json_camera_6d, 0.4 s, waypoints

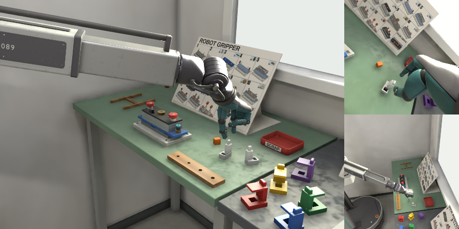R 170 51 1054, 0 93 38, 69 -27 67, 14, tips 15 25 122, 15 70 123, 6 36 87, -9 31 78, -18 32 70. Base. Camera 529, 0 -93 -38
{"arm": {"position": [0.170, 0.051, 1.054], "rotation": [-0.727, -0.259, 0.636, 0.687, -0.273, 0.673], "gripper": 0.014, "thumb": [0.015, 0.025, 0.122], "index": [0.015, 0.070, 0.123], "middle": [0.006, 0.036, 0.087], "ring": [-0.009, 0.031, 0.078], "little": [-0.018, 0.032, 0.070]}, "base": [0.000, 0.000, 0.000]}

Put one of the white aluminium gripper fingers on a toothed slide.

{"arm": {"position": [0.171, 0.092, 1.071], "rotation": [-0.725, -0.259, 0.638, 0.689, -0.272, 0.672], "gripper": 0.013, "thumb": [0.015, 0.025, 0.122], "index": [0.015, 0.071, 0.123], "middle": [0.006, 0.036, 0.087], "ring": [-0.009, 0.031, 0.078], "little": [-0.017, 0.032, 0.071]}, "base": [0.000, 0.000, 0.000]}
